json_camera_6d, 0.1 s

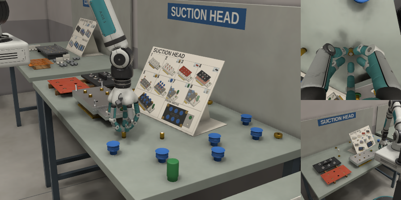R -97 94 1249, 0 95 31, -54 -26 80, 30, tips 0 -23 146, 22 -7 147, 13 18 147, -13 19 146, -21 -7 146. Base. Camera 526, 0 -95 -31
{"arm": {"position": [-0.097, 0.094, 1.249], "rotation": [-0.844, 0.167, -0.510, -0.537, -0.264, 0.801], "gripper": 0.030, "thumb": [0.000, -0.023, 0.146], "index": [0.022, -0.007, 0.147], "middle": [0.013, 0.018, 0.147], "ring": [-0.013, 0.019, 0.146], "little": [-0.021, -0.007, 0.146]}, "base": [0.000, 0.000, 0.000]}

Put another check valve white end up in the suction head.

{"arm": {"position": [-0.097, 0.109, 1.254], "rotation": [-0.844, 0.168, -0.509, -0.537, -0.263, 0.802], "gripper": 0.030, "thumb": [0.000, -0.022, 0.147], "index": [0.022, -0.007, 0.147], "middle": [0.013, 0.018, 0.146], "ring": [-0.013, 0.018, 0.147], "little": [-0.022, -0.007, 0.146]}, "base": [0.000, 0.000, 0.000]}
